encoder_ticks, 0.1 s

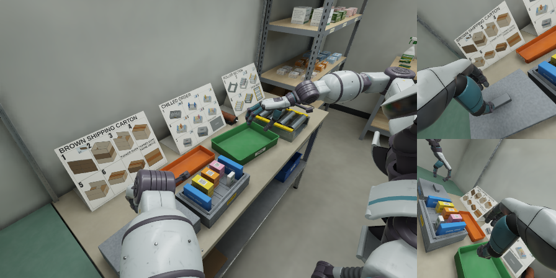R joints 144 81 -117 135 66 -28 31, 610 -214 1108, 33 26 -91, 72 56 42, 73, tips 21 12 153, 30 104 155, 6 105 155. L joints 103 77 -72 115 68 -65 38, 694 397 1046, -1 0 -100, -100 7 1, 48, tips 21 -24 153, 29 -92 155, 6 -92 155. Torso joints 448. Base. Camera 271 635 1671, 48 -65 -59, -80 -60 1
3682,2975,714,3580,2798,1724,2399,73,21,12,153,30,104,155,6,105,155,3222,2919,1223,3356,2822,1304,2477,48,21,-24,153,29,-92,155,6,-92,155,448,0,0,2048

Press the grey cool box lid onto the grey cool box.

3682,2975,714,3580,2798,1724,2399,73,21,12,153,29,105,155,6,105,155,3222,2920,1223,3356,2823,1304,2476,48,21,-24,153,29,-92,155,6,-92,154,448,0,0,2048
